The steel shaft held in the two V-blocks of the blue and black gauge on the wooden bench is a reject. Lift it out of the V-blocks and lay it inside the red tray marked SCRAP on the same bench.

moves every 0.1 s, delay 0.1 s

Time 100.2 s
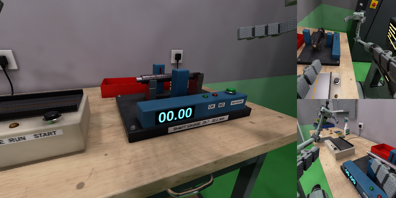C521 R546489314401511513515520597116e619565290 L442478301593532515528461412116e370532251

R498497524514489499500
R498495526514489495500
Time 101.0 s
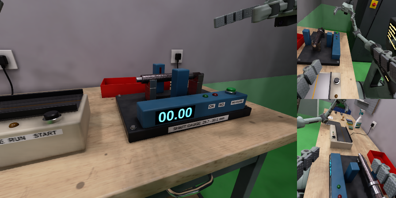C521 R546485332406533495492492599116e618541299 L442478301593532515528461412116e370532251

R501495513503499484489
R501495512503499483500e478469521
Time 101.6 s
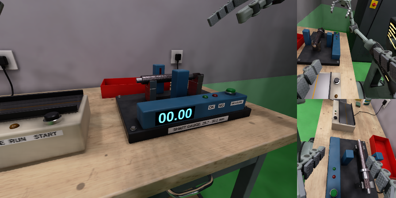C521 R547483339422563495486491599085e608522308 L442478301593532515528460412116e370532251

R502499506501500492487e507472486
R501500507501500491500e505470485
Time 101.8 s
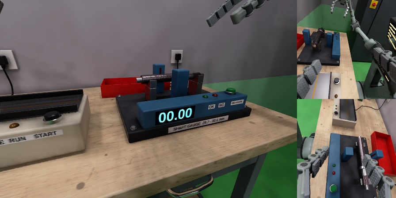C521 R547483340427568495485491599077e610516305 L442478301593532515528461412116e370532251

R500500506501500490484e503468484
R500500506501500490500e500469484
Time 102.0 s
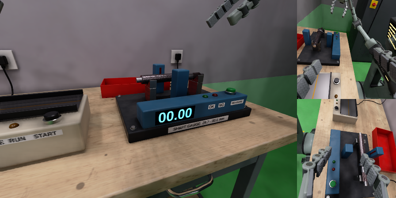C521 R547483341432573495484492598066e610509302 L442478301593532515528461412116e370532251

R499501506501499490483e497469485
R499502508501499489500e494468486
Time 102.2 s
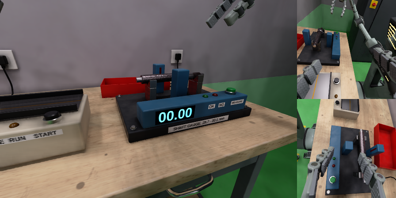C521 R547483343438578495483493598055e609501299 L442478301593532515528461412116e370532251

R497504510503499487500e490467487
R495508513505499485500e486469490
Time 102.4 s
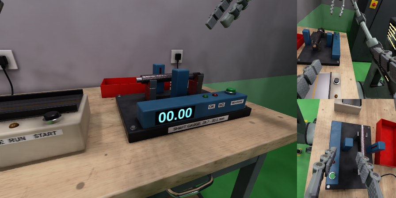C521 R547483345446584495481493598049e607494296 L442478301593532515528461412116e370532251

R492513517507498485500e485477495
R488520521511496488500e491489500
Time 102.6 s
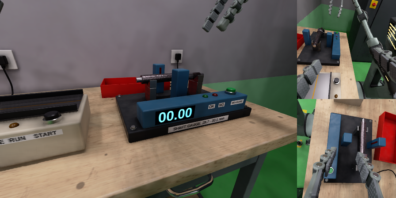C521 R545486348456590499478491597049e604489295 L442478301593532515528461412116e370532251

R485525522515496492500
R482527521517496498500
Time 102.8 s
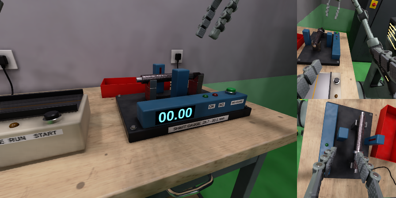C521 R543490352461592504475485596049e603488295 L442478301593532515528461412116e370532251

R482525518517496503500
R485521514514497504500
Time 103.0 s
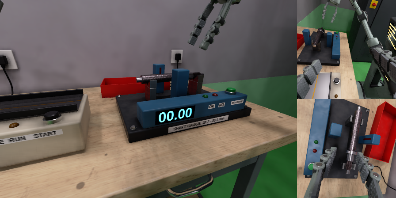C521 R538497357461590517471470591049e607493295 L442478301593532515528461412116e370532251

R489514510510498504500
R494506505505499503500
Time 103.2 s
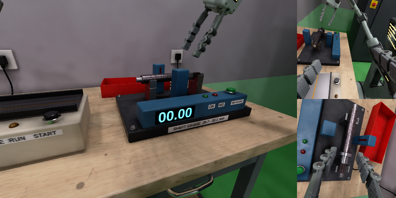C521 R536500359459588523470464588049e608494295 L442478301593532515528461412116e370532251

hold
hold
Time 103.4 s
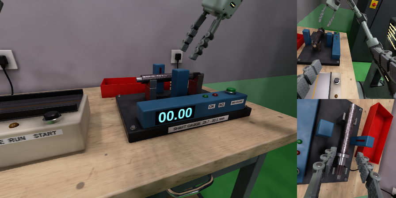C521 R535501360457587525471461587049e610496295 L442478301593532515528461412116e370532251

hold
R496509501
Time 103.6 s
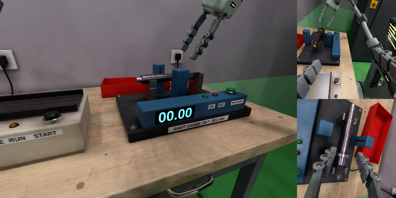C521 R535501360457587525471461587049e610496295 L442478301593532515528461412116e370532251

R491519502
R486530506
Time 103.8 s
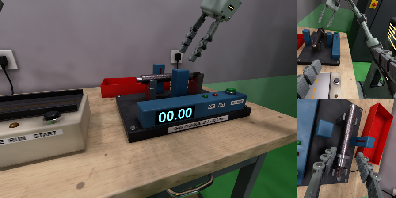C521 R534503360457587525471461587049e610497295 L442478301593532515528461412116e370532251

R483536508e502508504
R484534509e500506504
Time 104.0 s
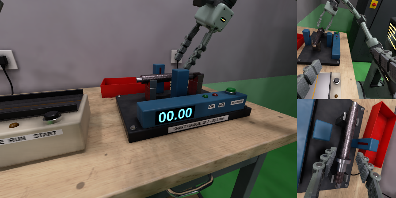C521 R529513363457587525471461587049e610500296 L442478301593532515528461412116e370532251

R486526508e498505505
R489519506e498504505
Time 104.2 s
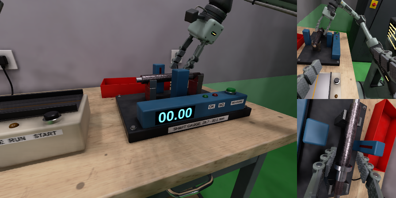C521 R526519364457587525471461587049e610501297 L442478301593532515528461412116e370532251

R493512504e499502503
R497506502
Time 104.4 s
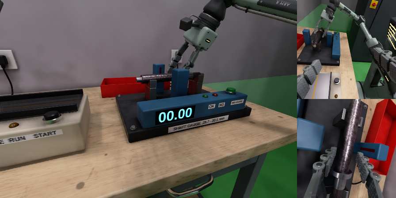C521 R525521365457587525471461587049e610501298 L442478301593532515528460412116e370532251

hold
hold
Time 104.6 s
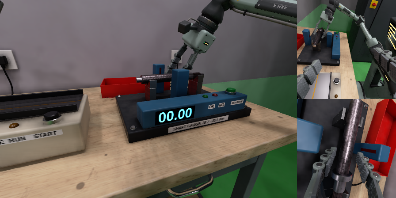C521 R524523366457587525471461587050e610502298 L442478301593532515528461412116e370532251

R500500500500500500460
R500500500500500500460
R500500500500500500460
hold
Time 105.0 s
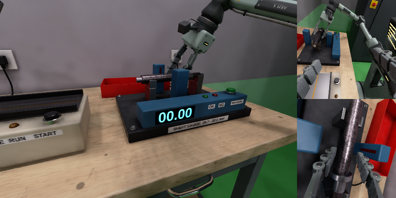C521 R524523366457587525471461587050e610502298 L442478301593532515528461412116e370532251

hold
R500500500500500500460
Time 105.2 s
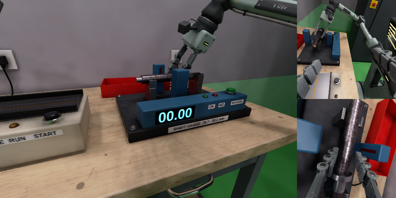C521 R524523365457587524470461587029e610502298 L442478301593532515528461412116e370532251

hold
hold
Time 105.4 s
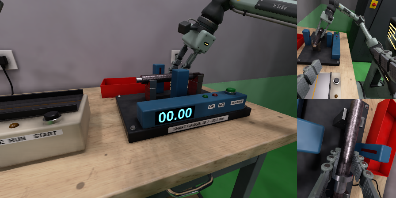C521 R524523365457587524470461587029e610502298 L442478301593532515528461412116e370532251

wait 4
R500492501
R500484501
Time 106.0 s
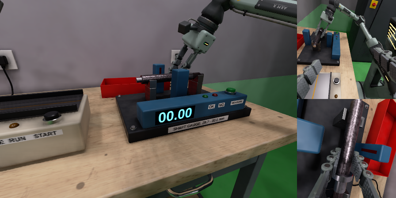C521 R524523365457587524470462588029e609501298 L442478301593532515528460412116e370532251

R499471502
R497460501
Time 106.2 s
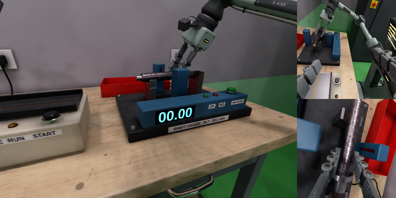C521 R524518366458588524470462588029e608499299 L442478301593532515528460412116e370532251

R494449504
R490448510e473473505
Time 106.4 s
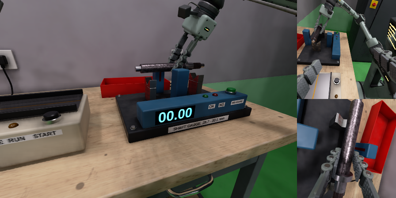C521 R523509367458587524470462587029e603495300 L442478301593532515528460412116e370532251

R481457519502502501500e466473508
R474469528503503500500e461479511
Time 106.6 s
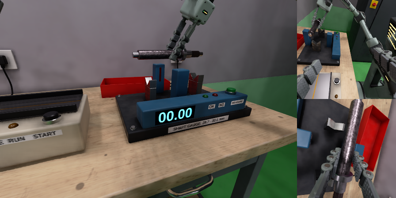C521 R519500371458587524471461588029e596489302 L442478301593532515528460412116e370532251

R469483534503504500500e459485513
R468492536504505500500e460491514
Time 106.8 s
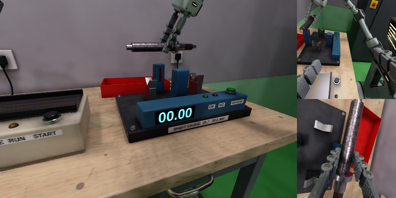C521 R515496377459587526472461588029e591487304 L442478301593532515528460412116e370532251

R468499535504505500500e460495515
R468503535504504501500e460498514
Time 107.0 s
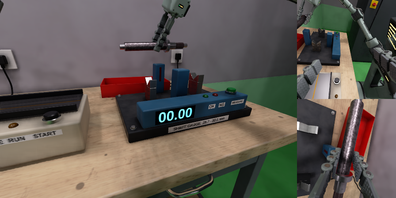C521 R506497387461587530476459588029e576484310 L442478301593533515528460412116e370532251

R468509535504504500500e460502514
R470512535504505500500e460506514
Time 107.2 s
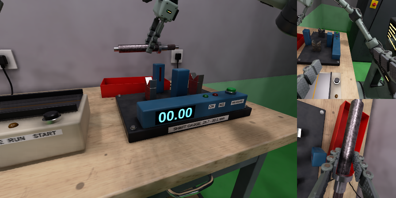C521 R499500395462587533478457588029e567484313 L442478301593533515528460412116e370532251

R472517534503504500500e461510512
R475521530503504500500e467513512
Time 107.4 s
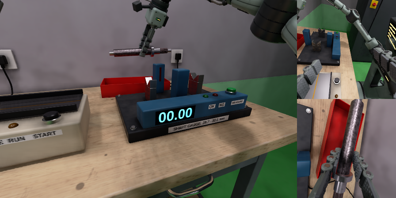C521 R492504403464586535480456588029e558487316 L442478301593533515528460412116e370532251

R482521521503503501500e482512509
R489518512502502501500e495508504
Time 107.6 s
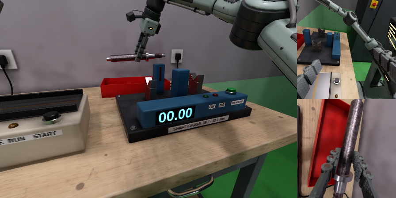C521 R488509407465586537482455588029e554489318 L442478301593532515528460413116e370532251

R497507504
R500498500
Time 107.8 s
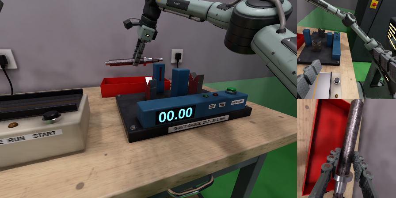C521 R486514410465586538483455588029e552491319 L442478301593532515528460412116e370532251

hold
R502494498501500501500
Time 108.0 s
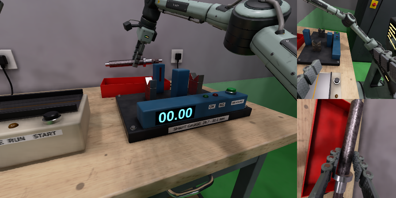C521 R486514410465586538483454587029e552491320 L442478301593532515528460412116e370532251

hold
hold
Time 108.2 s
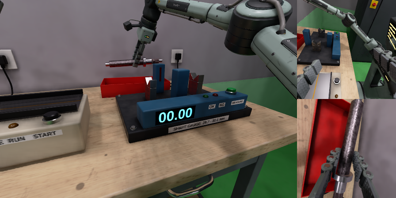C521 R486514410465585538483454587029e552491319 L442478301593532515528460412116e370532251

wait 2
R501494498
R501493497
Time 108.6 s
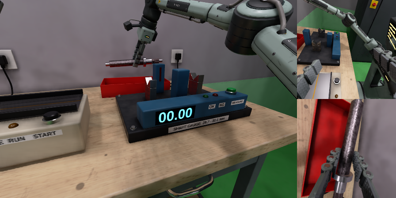C521 R486514410465585538483454587029e552491319 L442478301593532515528460412116e370532251

R500493497501500501500
hold
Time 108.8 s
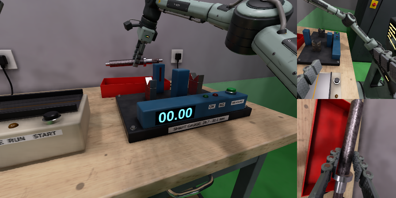C521 R486513409465585538483454587029e553491319 L442478301593532515528460412116e370532251

hold
R501505499498500500500
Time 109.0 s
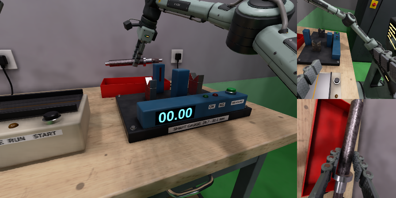C521 R486513409464585539483454587029e553491319 L442478301593532515528460412116e370532251

R500515499496500500500
R500526500494500499500
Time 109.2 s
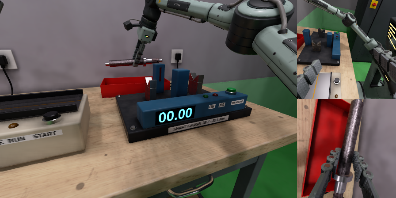C521 R486515410465586537483455588029e552491320 L442478301593532515528460412116e370532251

R501530500493500499500
R501533500493499499500
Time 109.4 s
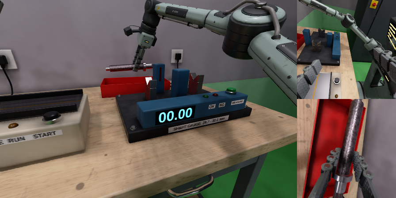C521 R486523410466588532483461590029e551496322 L442478301593532515528460412116e370532251

R502531499493499499500
R501526498496500499500
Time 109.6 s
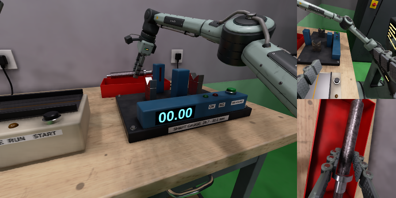C521 R486532410466590526482466592029e550500324 L442478301593532515528460412116e370532251

R501519498
R501512498
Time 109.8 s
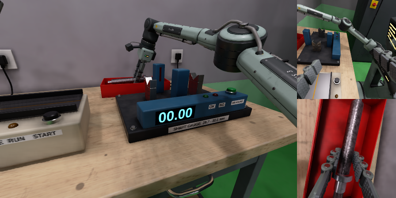C521 R486537410467591524481469593029e550501325 L442478301593532515528460413116e370532250

R501507498
R500503498
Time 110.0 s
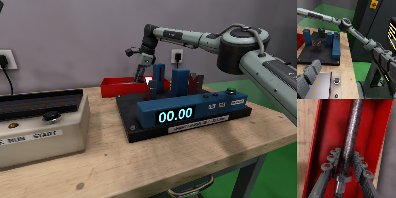C521 R486542410467591524481469593029e553503325 L442478301593532515528460412116e370532251

R501499498
R501496498
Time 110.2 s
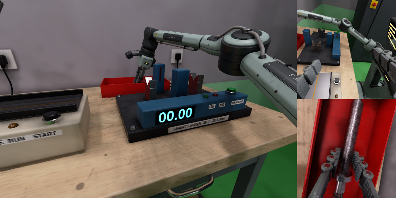C521 R487544410467591524481469593029e554503326 L442478301593532515528460412116e370532251

hold
hold
